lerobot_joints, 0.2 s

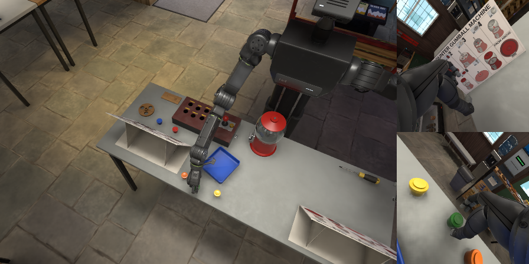R joints 22 16 -15 51 36 -34 -22, 574 -252 843, 3 1 -100, 97 25 3, 52, tips 13 7 104, 20 72 105, 5 72 105, -8 34 55, -18 33 50. L joints -52 45 51 110 74 -55 -19, 295 532 1071, 0 0 -100, -100 0 0, 33, tips 13 -8 92, 13 -70 93, 5 -37 62, -8 -34 55, -18 -33 50. Torso joints 941. Base. Camera 982 -34 2090, -48 -25 -84, -46 89 0
{"right_j1.pos": 22.4, "right_j2.pos": 15.9, "right_j3.pos": -15.2, "right_j4.pos": 51.2, "right_j5.pos": 35.6, "right_j6.pos": -33.9, "right_j7.pos": -22.0, "right_grip.pos": 64, "right_thumb_x.pos": 12.8, "right_thumb_y.pos": 7.2, "right_thumb_z.pos": 104.4, "right_index_x.pos": 20.0, "right_index_y.pos": 71.6, "right_index_z.pos": 105.5, "right_middle_x.pos": 5.1, "right_middle_y.pos": 71.9, "right_middle_z.pos": 105.2, "right_ring_x.pos": -8.0, "right_ring_y.pos": 34.0, "right_ring_z.pos": 55.2, "right_little_x.pos": -17.5, "right_little_y.pos": 33.1, "right_little_z.pos": 49.8, "left_j1.pos": -51.8, "left_j2.pos": 44.9, "left_j3.pos": 50.6, "left_j4.pos": 110.4, "left_j5.pos": 73.9, "left_j6.pos": -54.8, "left_j7.pos": -19.3, "left_grip.pos": 41, "left_thumb_x.pos": 12.6, "left_thumb_y.pos": -8.1, "left_thumb_z.pos": 92.0, "left_index_x.pos": 12.5, "left_index_y.pos": -70.4, "left_index_z.pos": 92.6, "left_middle_x.pos": 4.7, "left_middle_y.pos": -37.0, "left_middle_z.pos": 62.1, "left_ring_x.pos": -8.2, "left_ring_y.pos": -33.7, "left_ring_z.pos": 55.3, "left_little_x.pos": -18.1, "left_little_y.pos": -32.9, "left_little_z.pos": 50.3, "t1.pos": 940.7, "forward.pos": 0.0, "left.pos": 0.0, "turn_left.pos": 0.0}

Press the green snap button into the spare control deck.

{"right_j1.pos": 23.5, "right_j2.pos": 15.3, "right_j3.pos": -15.6, "right_j4.pos": 47.6, "right_j5.pos": 37.2, "right_j6.pos": -31.7, "right_j7.pos": -24.1, "right_grip.pos": 56, "right_thumb_x.pos": 12.8, "right_thumb_y.pos": 12.2, "right_thumb_z.pos": 104.5, "right_index_x.pos": 20.1, "right_index_y.pos": 68.1, "right_index_z.pos": 105.5, "right_middle_x.pos": 5.2, "right_middle_y.pos": 67.9, "right_middle_z.pos": 105.2, "right_ring_x.pos": -8.1, "right_ring_y.pos": 34.0, "right_ring_z.pos": 54.9, "right_little_x.pos": -18.1, "right_little_y.pos": 33.0, "right_little_z.pos": 49.4, "left_j1.pos": -51.8, "left_j2.pos": 44.9, "left_j3.pos": 50.6, "left_j4.pos": 110.4, "left_j5.pos": 73.9, "left_j6.pos": -54.8, "left_j7.pos": -19.3, "left_grip.pos": 41, "left_thumb_x.pos": 12.4, "left_thumb_y.pos": -8.5, "left_thumb_z.pos": 91.8, "left_index_x.pos": 12.5, "left_index_y.pos": -69.6, "left_index_z.pos": 92.2, "left_middle_x.pos": 4.7, "left_middle_y.pos": -37.0, "left_middle_z.pos": 61.7, "left_ring_x.pos": -8.2, "left_ring_y.pos": -33.8, "left_ring_z.pos": 54.8, "left_little_x.pos": -18.0, "left_little_y.pos": -32.9, "left_little_z.pos": 50.3, "t1.pos": 940.7, "forward.pos": 0.0, "left.pos": 0.1, "turn_left.pos": 0.0}
